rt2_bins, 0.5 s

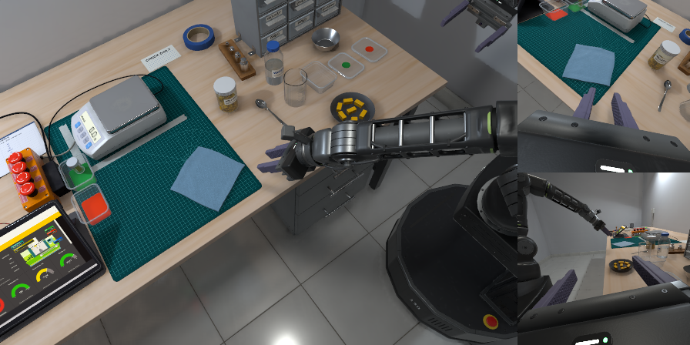R 466 -67 916, -6 99 -10, 99 7 13, 110. L 479 592 878, 61 32 -72, 47 -88 0, 34. Camera 84 824 1622, 44 -23 -87, -57 -82 -7

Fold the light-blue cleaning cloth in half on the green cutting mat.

0 128 128 128 128 128 128 0 156 139 115 126 133 131 177
